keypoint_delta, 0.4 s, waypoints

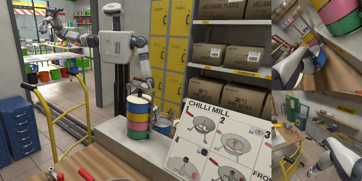R -614 51 1325, 31 91 -28, -27 -20 -94, 96, tips 15 -12 123, 21 106 124, 4 106 125, -13 107 122, -28 104 102. L 116 563 960, 17 96 -20, -64 26 72, 0, tips 16 -38 125, 22 -55 126, 4 -52 124, -13 -50 123, -28 -59 109. Base. Camera 638, 1 34 94, 100 -2 0

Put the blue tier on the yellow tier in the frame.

R500500500i500500500m500500500r500500500 L508411499499498494490500498t501476490i498516494m501503499r501505497l500500500
